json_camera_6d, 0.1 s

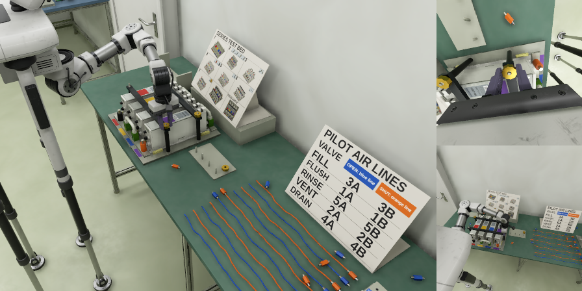R -212 -84 1560, 0 77 64, -82 37 -44, 29. Base. Camera 1082, 1 -77 -64
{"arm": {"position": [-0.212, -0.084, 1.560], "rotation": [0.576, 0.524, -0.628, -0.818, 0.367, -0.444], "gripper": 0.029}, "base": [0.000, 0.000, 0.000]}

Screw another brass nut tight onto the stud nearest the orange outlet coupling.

{"arm": {"position": [-0.212, -0.084, 1.560], "rotation": [0.339, 0.601, -0.723, -0.941, 0.215, -0.262], "gripper": 0.000}, "base": [0.000, 0.000, 0.000]}
